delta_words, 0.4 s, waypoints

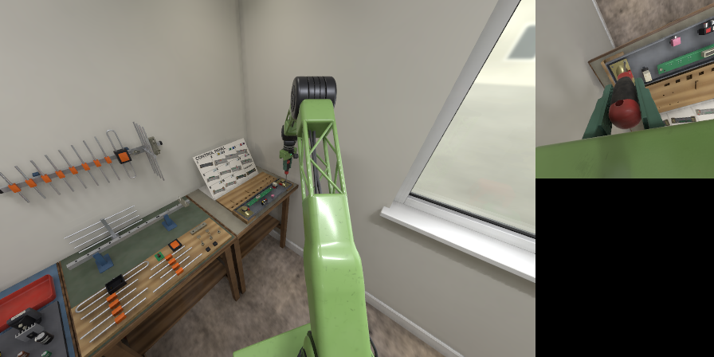R 125 602 994, -1 100 0, -75 -1 -67, 32. Base. Camera 760, 0 56 83, 100 0 0

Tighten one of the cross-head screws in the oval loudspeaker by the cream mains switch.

R up 3 ccw 1 close 32 B500500500
